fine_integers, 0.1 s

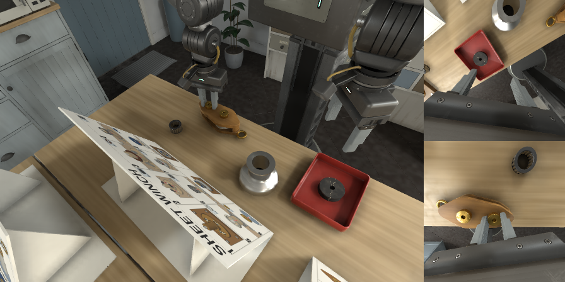R 453 -44 57, 0 0 -100, 38 -93 0, 27. L 410 318 173, 0 0 -100, -61 -79 1, 76. Base. Camera 795 387 546, -39 -50 -78, -73 68 -8
45350,-4445,5688,30818,6077,-19,2677,40992,31847,17319,29668,-10172,-8,7574,0,0,0

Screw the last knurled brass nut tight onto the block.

45365,-4432,5674,30819,6062,-24,4177,41045,31865,17285,29664,-10170,-17,7573,-5,0,-1
